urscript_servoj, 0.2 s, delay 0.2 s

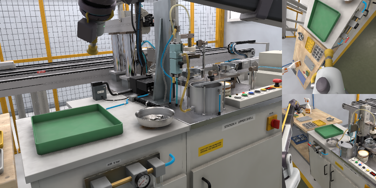R joints -11 105 118 136 -32 -85 -77, 821 52 302, 40 -46 -79, -90 -2 -44, 40. Torso joints 630. Camera 577 538 338, 26 -93 -26, -96 -26 -6
servoj([-0.1997, 1.8396, 0.118, 0.136, -0.5566, -1.4875, -1.3352])
rq_move(0)
set_torso([0.630])

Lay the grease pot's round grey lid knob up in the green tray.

servoj([-0.0213, 1.8784, 0.086, 0.104, -0.2759, -1.4233, -1.4795])
